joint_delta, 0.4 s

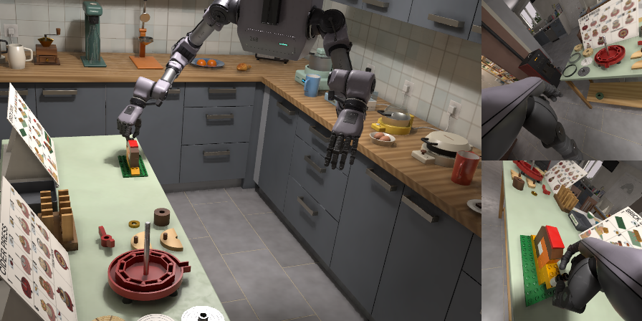R joints -32 42 109 23 -38 22, 337 -447 928, 0 0 -100, 100 -1 0, 10, tips 15 29 108, 22 64 110, 5 43 74, -11 40 65, -27 38 59. L joints 31 27 97 27 -90 3, 592 425 1179, 0 0 -100, -100 0 0, 96, tips 15 12 123, 26 -105 124, 5 -106 125, -16 -106 122, -40 -102 103. Torso joints 794. Base. Camera 1962 669 1730, -85 -33 -40, -40 91 10

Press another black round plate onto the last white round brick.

R493634578524456626501t500499500i500500500m500500500r500500500l500500500 Lt500500500 B500500500
